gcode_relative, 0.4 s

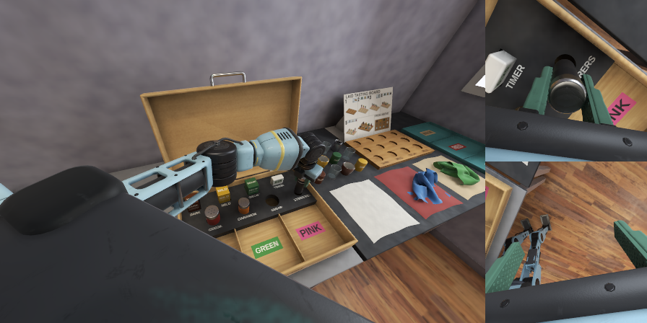R 409 -434 1238, 0 0 -100, 0 -100 0, 110. L 595 4 920, 18 -8 -98, -39 -92 0, 33. Base. Head 26 43. Camera 88 36 1446, 66 32 -68, 43 -90 0

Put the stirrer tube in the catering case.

T2 G91 G1 X-0.3 Y0.7 Z-1.0 A0.0 B0.0 C0.0 S0.0
